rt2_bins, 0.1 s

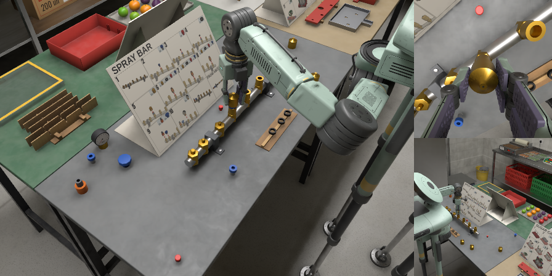R 555 234 125, 0 0 -100, -61 -79 0, 32. Base. Camera 177 935 830, 37 -55 -75, -83 -56 0

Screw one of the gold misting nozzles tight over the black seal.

0 128 128 126 128 128 128 204 128 128 128
